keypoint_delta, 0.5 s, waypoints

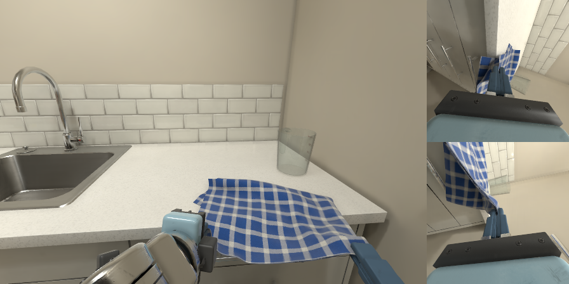R 232 249 220, 12 -9 99, -1 -100 -9, 3. L -27 259 285, 17 45 88, 8 -89 45, 1. Camera 1200, 0 29 96, 100 0 0

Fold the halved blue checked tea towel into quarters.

R500500500500496500500505501 L483509496501494500502487506
